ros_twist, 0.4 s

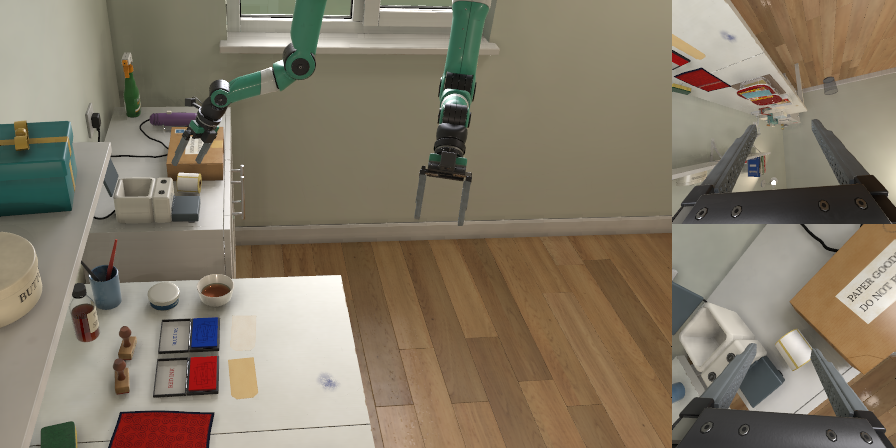R 100 -544 111, 8 -43 -90, -82 48 -30, 80. L 534 200 344, 84 0 -54, 0 100 0, 80. Base. Camera 1762 169 1169, -80 -12 -58, -19 98 6

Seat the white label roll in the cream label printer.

right_twist: {linear: {x: -0.001, y: -0.001, z: -0.054}, angular: {x: 0.32, y: -0.13, z: -0.51}}
right_gripper: {position: 0.080}
left_twist: {linear: {x: 0.000, y: 0.000, z: 0.000}, angular: {x: 0.00, y: 0.00, z: 0.00}}
left_gripper: {position: 0.080}
cmd_vel: {linear: {x: 0.000, y: 0.000}, angular: {z: 0.000}}
